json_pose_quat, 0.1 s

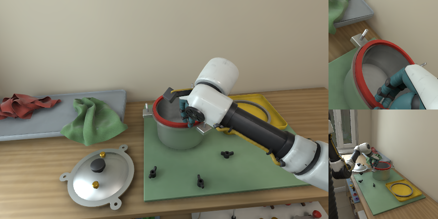R 434 -358 914, -3 2 -100, 79 -61 -3, 4, tips 16 34 124, 23 54 126, 5 53 124, -10 43 56, -22 42 51. Base. Camera 233 46 1321, 46 -63 -62, -83 -56 -5
{"arm": {"position": [0.434, -0.358, 0.914], "rotation": [0.015, -0.898, -0.439, 0.008], "gripper": 0.004, "thumb": [0.016, 0.034, 0.124], "index": [0.023, 0.054, 0.126], "middle": [0.005, 0.053, 0.124], "ring": [-0.010, 0.043, 0.056], "little": [-0.022, 0.042, 0.051]}, "base": [0.000, 0.000, 0.000]}

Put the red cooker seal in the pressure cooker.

{"arm": {"rotation": [0.015, -0.898, -0.439, 0.009], "gripper": 0.010, "thumb": [0.016, 0.032, 0.123], "index": [0.023, 0.059, 0.126], "middle": [0.007, 0.058, 0.124], "ring": [-0.010, 0.044, 0.056], "little": [-0.021, 0.041, 0.051]}}
